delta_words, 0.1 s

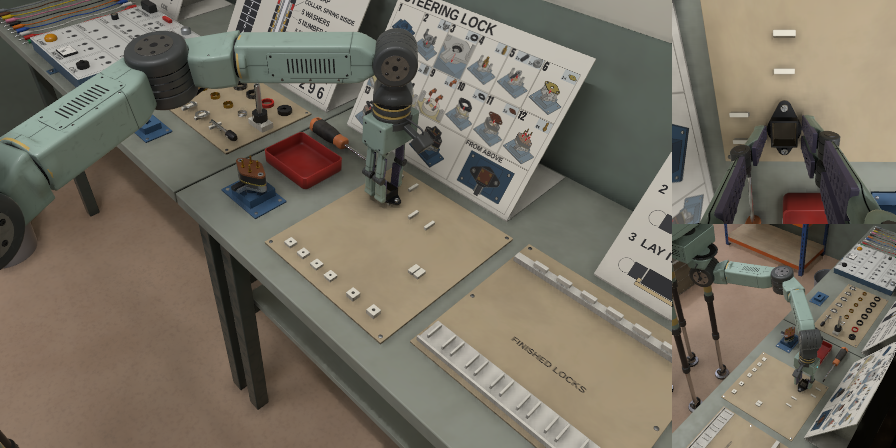R 93 647 811, 0 100 1, -75 1 -66, 42. Base. Camera 682, 0 68 73, 100 0 0

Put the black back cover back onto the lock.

R down 3 B500500500
